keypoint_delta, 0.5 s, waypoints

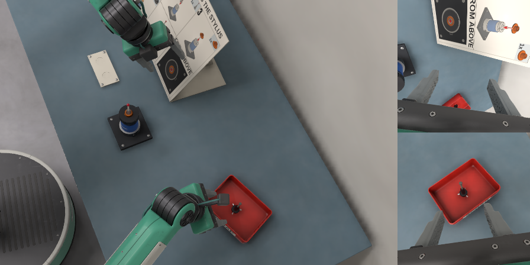R 172 1108 249, 57 80 19, 33 -2 -94, 66. L 26 996 609, 50 86 0, 85 -49 17, 81. Camera 1232, 10 92 38, 99 -11 0

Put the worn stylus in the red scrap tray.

R473455490494503499492505498 L500500500
